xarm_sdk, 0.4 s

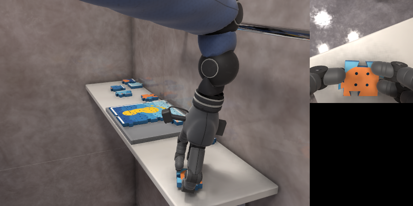R 685 -544 19, -16 15 -98, 42 90 7, 41, tips 0 -34 158, 15 23 159, -15 34 160. Base. Camera 393 -1073 403, 36 87 -33, 92 -38 0
arm.set_servo_cartesian([684.8, -543.8, 19.1, 176.0, -12.0, 155.7])
arm.set_gripper_position(227)
arm.move_thumb(0.0, -34.5, 158.4)
arm.move_index(15.2, 23.0, 158.5)
arm.move_middle(-15.2, 34.4, 160.3)
base.move(0.0, 0.0, 0.0)

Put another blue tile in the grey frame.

arm.set_servo_cartesian([684.8, -543.6, 33.5, 176.0, -12.0, 155.7])
arm.set_gripper_position(137)
arm.move_thumb(0.0, -29.0, 157.0)
arm.move_index(15.2, 20.7, 157.5)
arm.move_middle(-15.2, 26.0, 157.4)
base.move(0.0, -0.1, 0.0)
